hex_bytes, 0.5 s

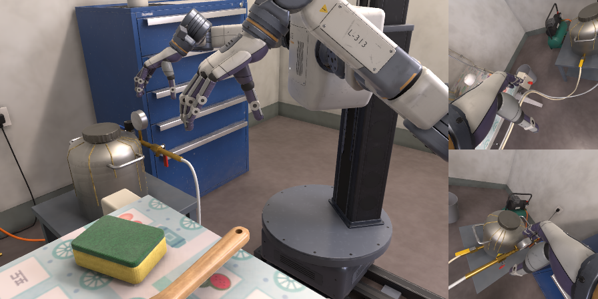R -207 285 1031, -9 98 -19, -99 -7 10, 86, tips 15 -2 125, 21 98 126, 4 100 126, -12 99 122, -28 100 104. L -8 202 575, 0 100 0, 99 0 13, 96, tips 15 12 123, 21 -106 124, 4 -106 125, -13 -107 122, -28 -104 102. Base. Camera 621, -2 42 91, 100 4 0

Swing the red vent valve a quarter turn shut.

5F7613A5B6DAA50ACE37E80181B7FC7FF7B87FC8017BC8018017AA7FF80C7BF829800800800800800800000800800800800800800800800800800800800800800800800800800
